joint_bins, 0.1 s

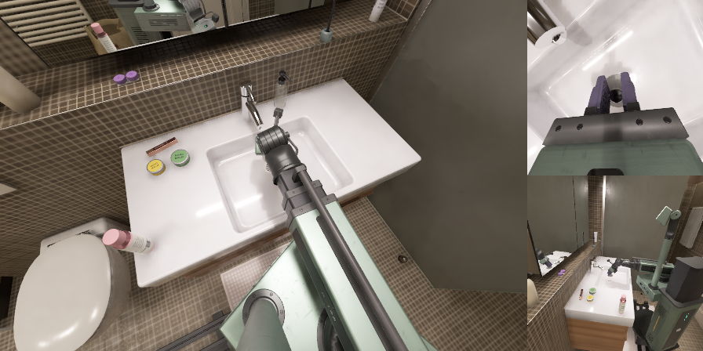R joints -65 20 29 -13 -63 -154, 307 468 830, 38 33 -86, 67 -74 1, 21. Torso joints 518. Base. Camera 2 214 1380, 34 32 -88, 69 -73 0

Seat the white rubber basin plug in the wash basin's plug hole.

128 128 128 128 128 128 0 120 128 128 128
